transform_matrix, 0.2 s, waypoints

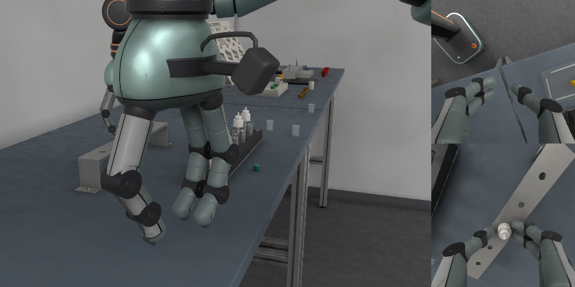R 596 -249 926, 0 0 -100, 94 35 0, 29, tips 0 -24 146, 12 23 146, -12 23 146. L 421 333 1013, 0 0 -100, 60 80 0, 26, tips 0 22 146, 12 -21 146, -12 -21 147. Base. Camera 374 656 1164, 5 -96 -28, -100 -5 0
right matrix: -0.351 0.936 -0.001 0.596 0.936 0.351 -0.002 -0.249 -0.002 -0.001 -1.000 0.926; gripper: 0.029; thumb: 0.000 -0.024 0.146; index: 0.012 0.023 0.146; middle: -0.012 0.023 0.146
left matrix: -0.799 0.601 0.000 0.421 0.601 0.799 -0.002 0.333 -0.001 -0.001 -1.000 1.013; gripper: 0.026; thumb: 0.000 0.022 0.146; index: 0.012 -0.021 0.146; middle: -0.012 -0.021 0.147
base: 0.000 0.000 0.000

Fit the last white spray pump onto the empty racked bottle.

right matrix: -0.339 0.941 0.001 0.596 0.941 0.339 -0.003 -0.249 -0.003 0.000 -1.000 0.926; gripper: 0.030
left matrix: -0.799 0.601 0.001 0.421 0.601 0.799 -0.005 0.333 -0.004 -0.004 -1.000 1.013; thumb: 0.000 0.022 0.145
base: 0.000 0.001 0.001
